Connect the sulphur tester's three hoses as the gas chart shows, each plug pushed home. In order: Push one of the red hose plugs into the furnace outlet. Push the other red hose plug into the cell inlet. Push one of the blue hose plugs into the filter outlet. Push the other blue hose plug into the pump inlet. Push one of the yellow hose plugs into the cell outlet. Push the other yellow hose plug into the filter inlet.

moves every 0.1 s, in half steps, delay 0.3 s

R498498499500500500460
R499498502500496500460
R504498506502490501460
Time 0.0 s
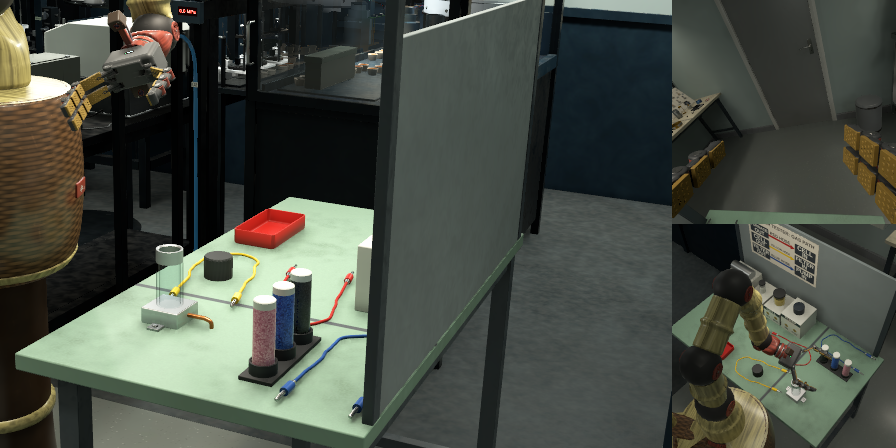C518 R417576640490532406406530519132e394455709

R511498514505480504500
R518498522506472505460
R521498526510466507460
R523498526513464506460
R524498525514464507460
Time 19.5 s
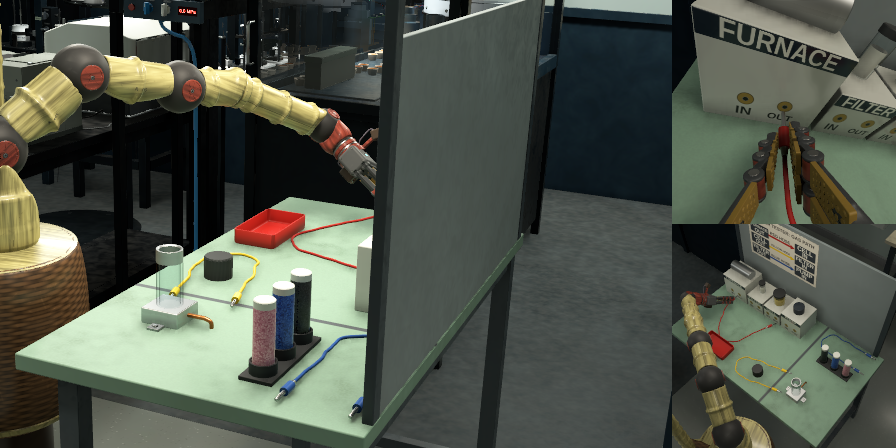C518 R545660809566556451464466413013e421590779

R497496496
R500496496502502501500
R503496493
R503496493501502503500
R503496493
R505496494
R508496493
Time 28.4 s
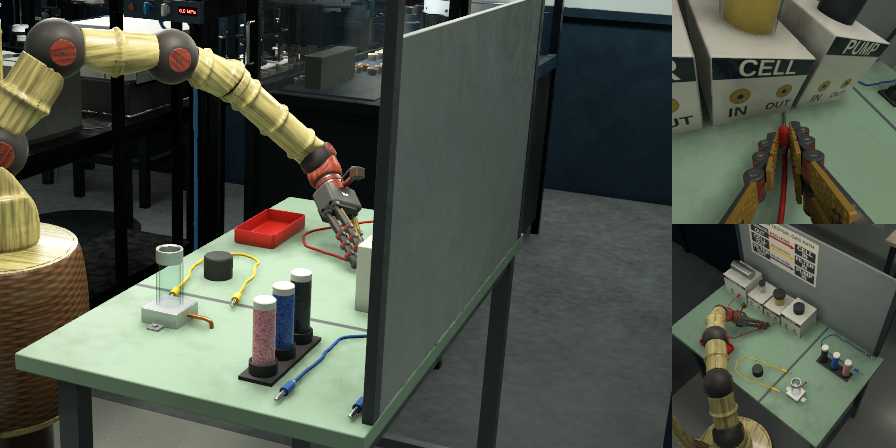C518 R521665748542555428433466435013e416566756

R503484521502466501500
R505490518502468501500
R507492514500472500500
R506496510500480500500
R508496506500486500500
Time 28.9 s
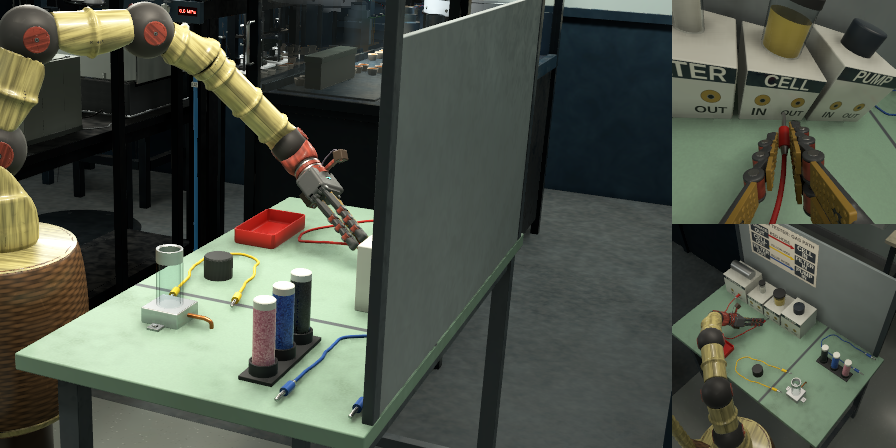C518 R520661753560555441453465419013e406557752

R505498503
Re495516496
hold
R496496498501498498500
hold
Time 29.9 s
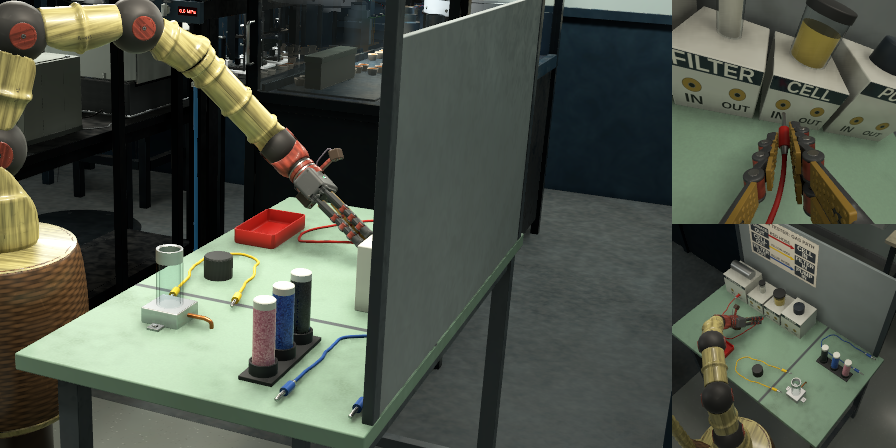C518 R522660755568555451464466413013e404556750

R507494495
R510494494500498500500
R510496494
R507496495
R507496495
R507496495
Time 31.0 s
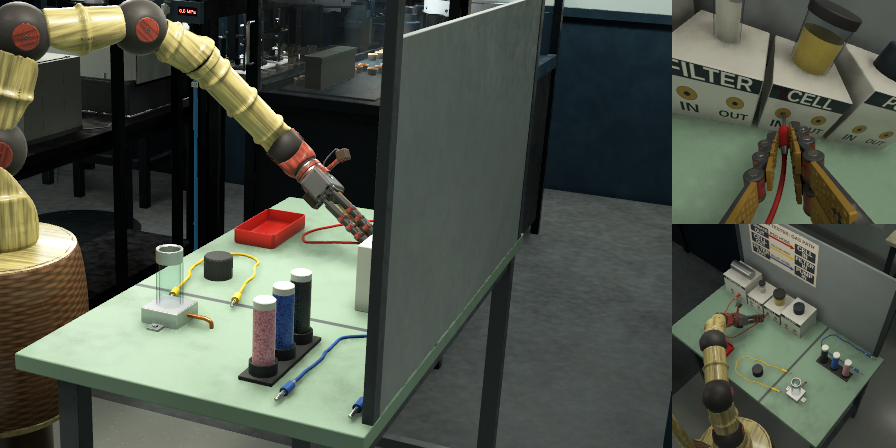C518 R527660753568555451465465413013e406557749

R510496494
R512496493499498497500
R515496492
R515494492
R512492493
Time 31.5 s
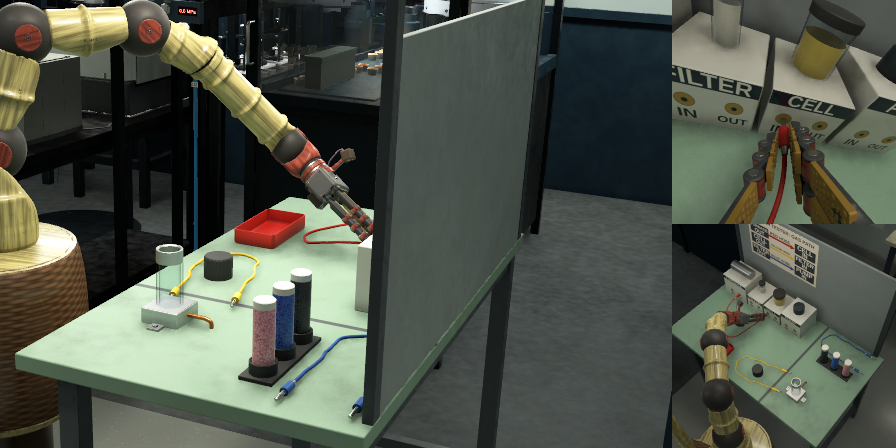C518 R529660753568554451465465413013e408558749

R515492492500500496500
R520492490
R523490489
R524490487500498496500
R520490490
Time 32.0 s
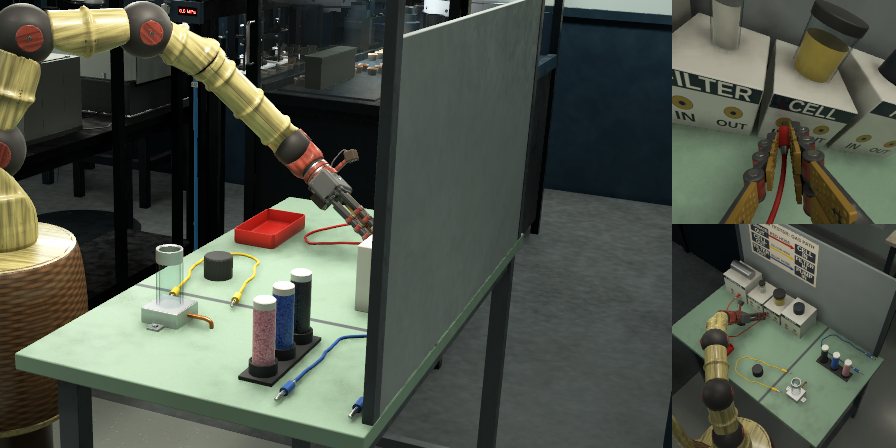C518 R531660752568554451465465413013e409559749

R518490491
R520490492
R520490490
hold
R515492492
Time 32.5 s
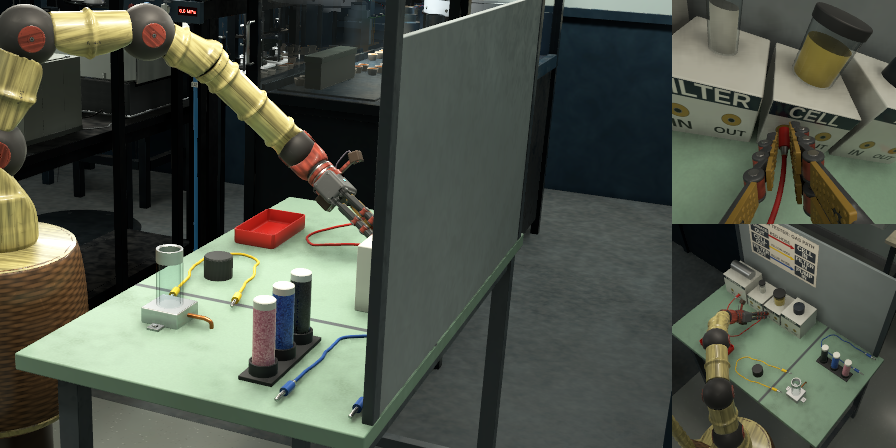C518 R533660751568554451465465413013e411560748

R510492494
R508492493499500497500
R508492493499500497500
hold
hold
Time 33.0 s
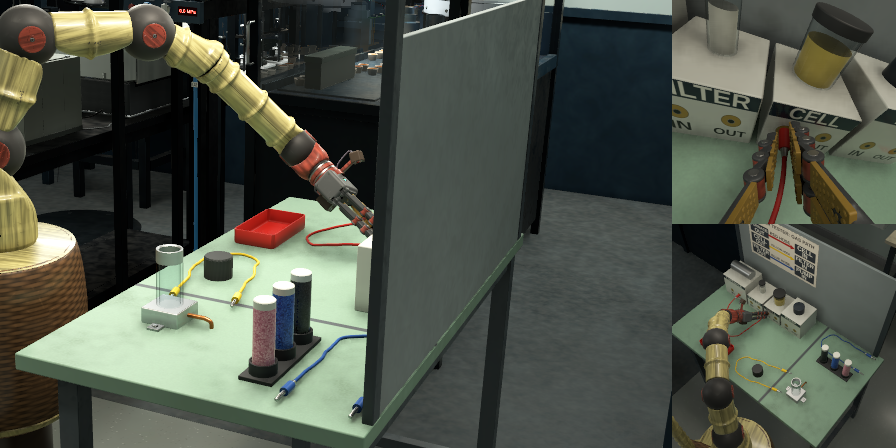C518 R533660751568555451465465413013e411559748

R502492496
R494492499499498497514
hold
R494492499499500497500
hold
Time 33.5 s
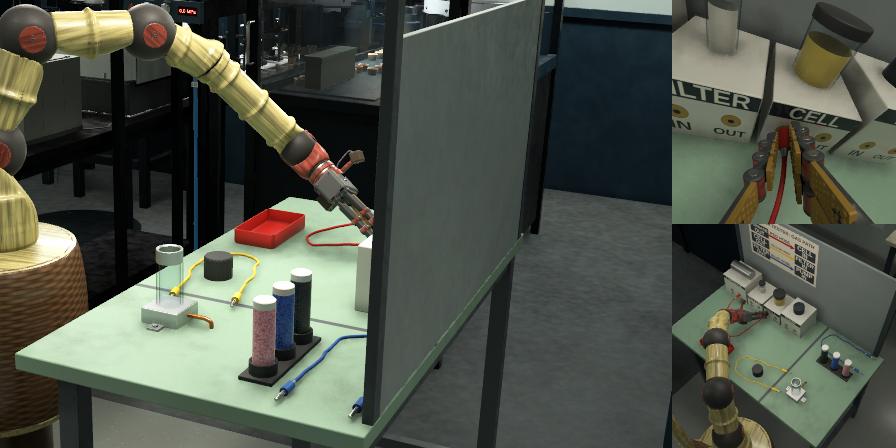C518 R533660751568554451465465413013e410559748

hold
hold
hold
hold
hold
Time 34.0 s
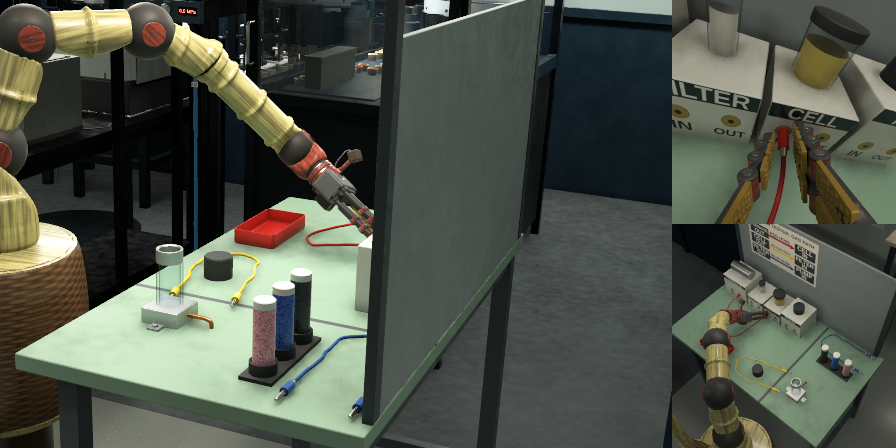C518 R533659751569553451465465413027e410559748

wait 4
R498498499
hold
hold
hold
R484482501500506500500
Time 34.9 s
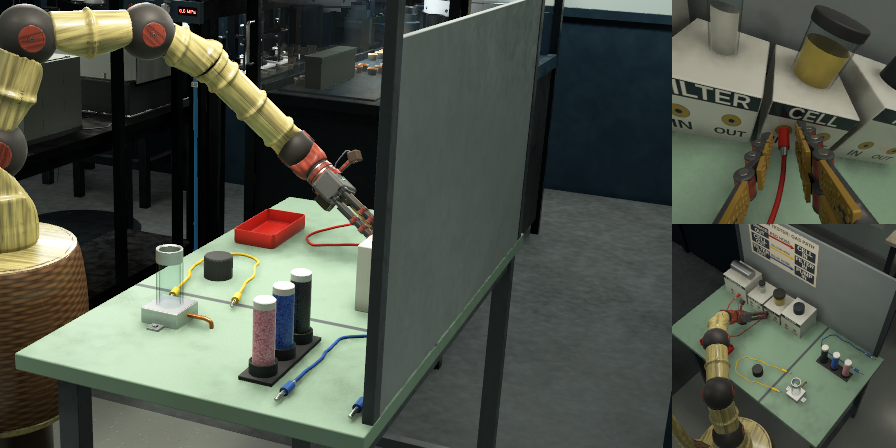C518 R533660751569553451465465413027e410559748

R469468501500512500500
R450454485500520500500
R437454461500526500500
R432460434500528500500
R432472414500530500500
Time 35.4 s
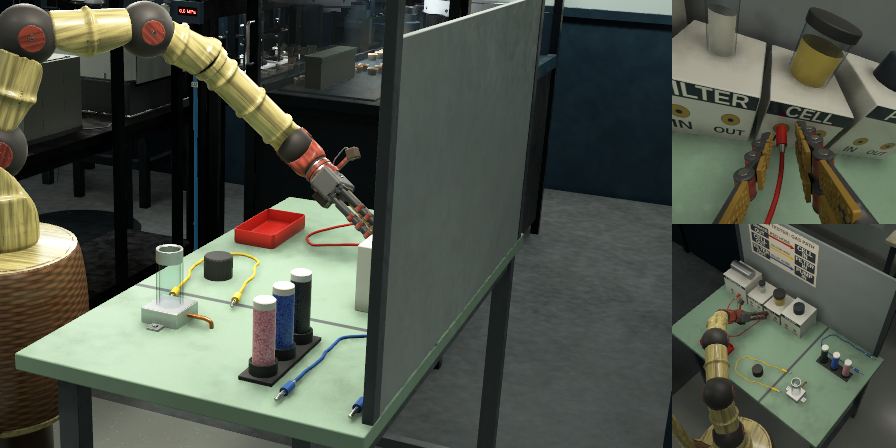C518 R528655751565553446459465416027e407556749

R434478402502530501500
R436478401502530501500
R438476402499530502500
R440476398499532502500
R451474394499534502500
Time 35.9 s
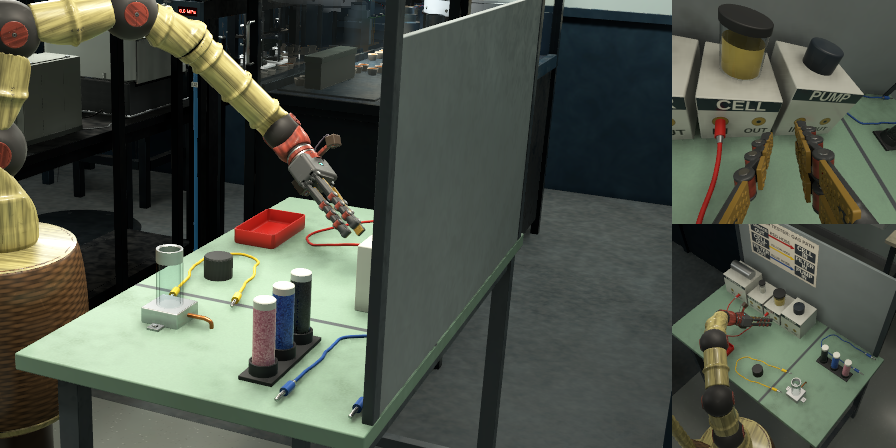C518 R513649734553554434442466426027e400547742

R464472390500536500500
R478472388499536502500
R492470387499536502500
R509468389500536500500
R520468392500536500500
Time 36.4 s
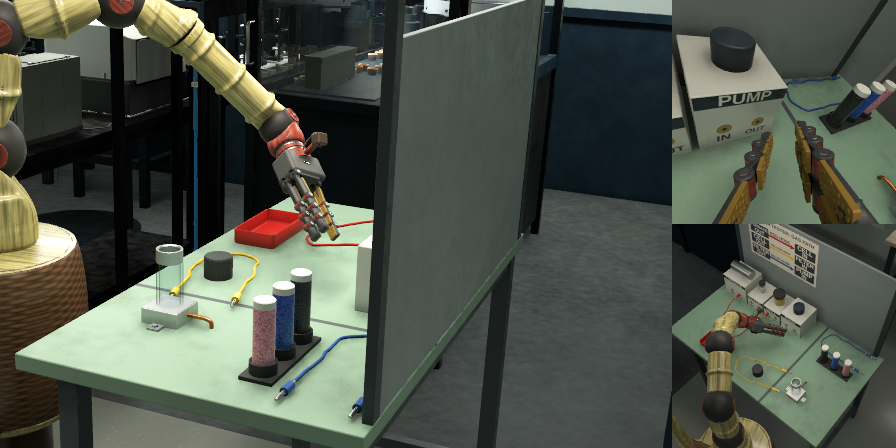C518 R501643705530555422423466446027e400542734

R530468395500536500500
R535470395498536499500
R533474394498534499500
R528478391500534500500
R519484390500534500500
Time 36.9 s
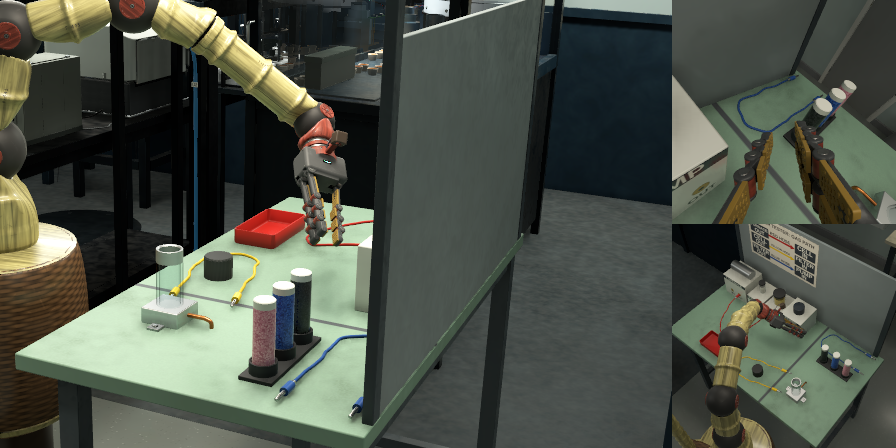C518 R505636681507556417411466470027e412546724

R511494388498534499500
R500508389498532499500
R487520392498532499500
R478534397498532499500
R472548405498532499500
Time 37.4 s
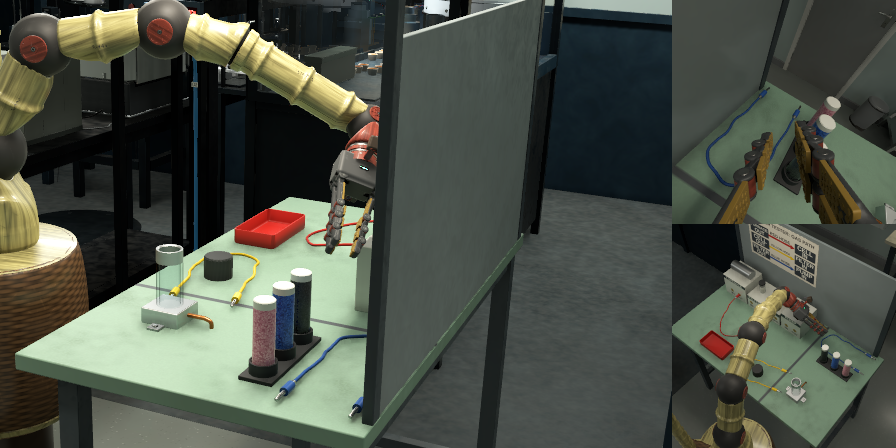C518 R511634651479556420406465501027e427557711

R472556416499532497500
R471554426500528500500
R476544444500522500500
R482530463498514499500
R490512484498508499500
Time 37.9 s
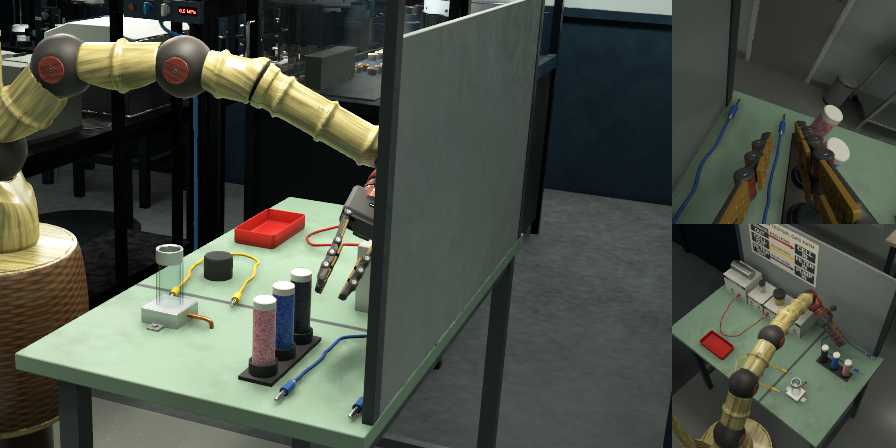C518 R505646628457556429410465527027e437572697

R493502497
Re499534502
Re498532504
hold
hold
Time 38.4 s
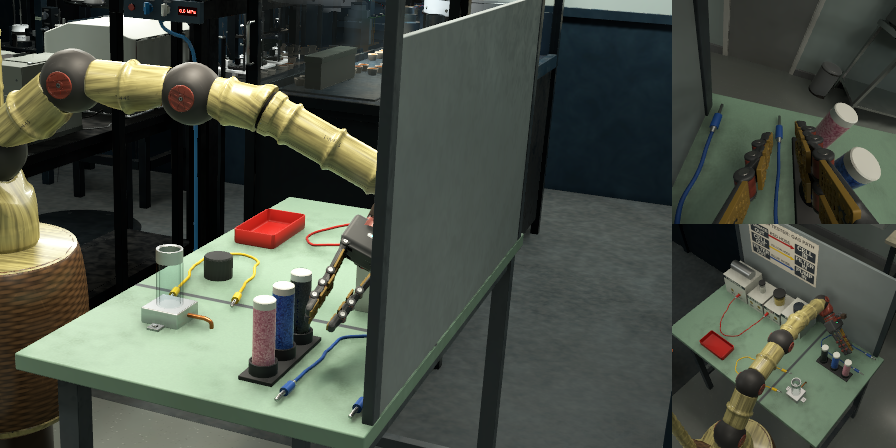C518 R503651623452556432412466534027e439578693

hold
hold
hold
R497496505
hold
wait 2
